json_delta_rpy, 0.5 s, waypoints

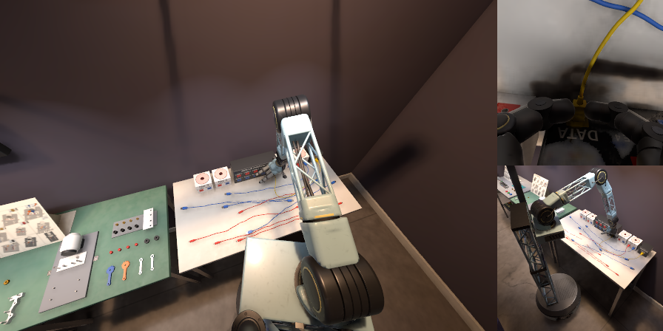R 760 100 933, 19 14 -97, -51 86 2, 10, tips 0 -18 157, 30 121 160, 0 15 160, -30 127 154. Base. Head 6 53. Camera 11 209 1993, 60 6 -79, 10 -100 0

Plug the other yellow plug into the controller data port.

{"arm": {"position": {"x": -1.5, "y": 0.9, "z": -0.9}, "rotation": {"roll": 0.0, "pitch": 0.0, "yaw": -0.1}, "grip": 0.00, "thumb": {"thumb_x": 0.0, "thumb_y": 17.3, "thumb_z": -10.1}, "index": {"index_x": 0.0, "index_y": 4.1, "index_z": -4.0}, "middle": {"middle_x": 0.0, "middle_y": -28.5, "middle_z": -18.5}, "ring": {"ring_x": 0.0, "ring_y": -1.6, "ring_z": 1.5}}, "base": {"forward": 0.5, "left": 0.0, "turn_left": 0.1}}
